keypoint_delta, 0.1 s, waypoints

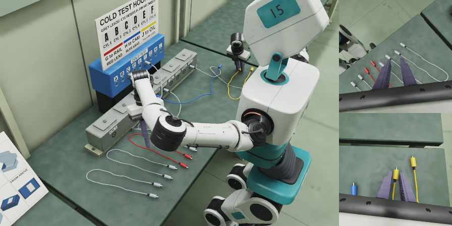R 443 1082 1574, 28 91 31, 75 -1 -66, 22. L -52 902 806, 16 93 -34, -90 0 -43, 27. Base. Camera 1103, 1 68 73, 100 -1 0

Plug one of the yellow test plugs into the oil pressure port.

R503506500497500501498500502 L500500500 B499500500
